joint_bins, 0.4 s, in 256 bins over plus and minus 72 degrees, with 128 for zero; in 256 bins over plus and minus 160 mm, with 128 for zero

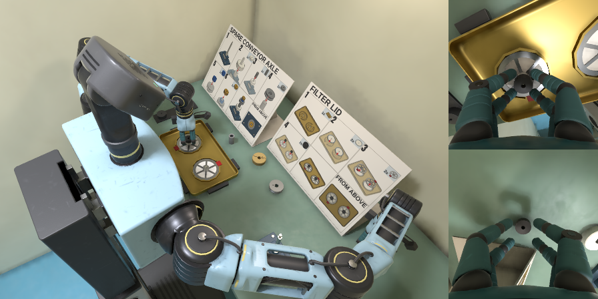R joints 80 48 -95 60 -89 75 6, 566 -386 40, 0 1 -100, -99 -11 0, 31, tips 19 -23 131, 19 23 131, -19 23 131, -19 -23 131. L joints 81 81 -107 131 -108 72 -63, 333 285 34, 0 -1 -100, -45 -89 1, 20, tips 19 18 131, 19 -18 131, -19 -18 131, -19 18 131. Torso joints 749. Base. Camera -19 -445 967, 36 51 -78, 82 -58 0

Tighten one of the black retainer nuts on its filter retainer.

128 128 128 128 128 128 128 70 128 128 128 128 128 128 128 128 128 128 128 128 122 128 135 128 128 129 213 47 128 128 128 128 128 128 128 128 128 128 128 128 128 128 128 128
